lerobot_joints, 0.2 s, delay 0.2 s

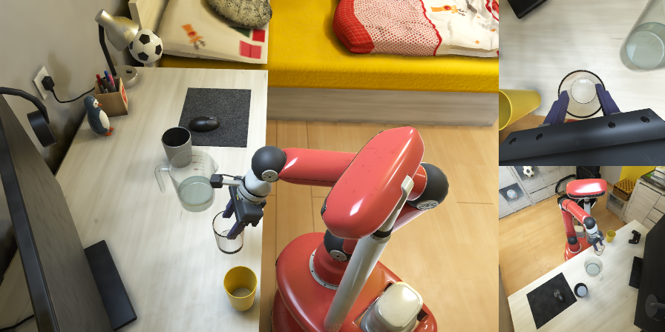R joints -23 -24 24 106 16 71 -16, 224 300 88, 21 36 -91, 87 -48 1, 50. Torso joints 195. Camera -177 589 877, 49 -43 -76, -67 -74 -1
{"j1.pos": -23.1, "j2.pos": -23.6, "j3.pos": 23.8, "j4.pos": 106.4, "j5.pos": 15.7, "j6.pos": 71.3, "j7.pos": -15.9, "grip.pos": 46, "t1.pos": 194.9}

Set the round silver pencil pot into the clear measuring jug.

{"j1.pos": -22.9, "j2.pos": -22.9, "j3.pos": 23.6, "j4.pos": 102.4, "j5.pos": 15.3, "j6.pos": 74.6, "j7.pos": -15.3, "grip.pos": 57, "t1.pos": 195.0}
